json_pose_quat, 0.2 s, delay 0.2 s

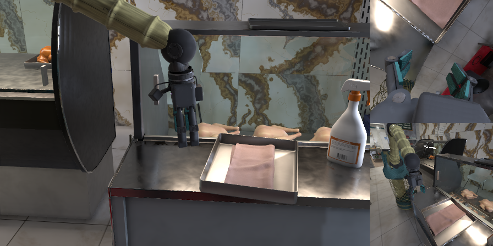R 627 -836 1049, 6 -6 -100, -55 -83 2, 93. Camera -2 -1589 1493, 59 71 -39, 77 -64 0
{"arm": {"position": [0.627, -0.836, 1.049], "rotation": [0.020, 0.956, -0.289, 0.037], "gripper": 0.093}}

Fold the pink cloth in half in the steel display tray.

{"arm": {"position": [0.538, -0.821, 1.076], "rotation": [0.002, 0.969, -0.248, 0.002], "gripper": 0.089}}
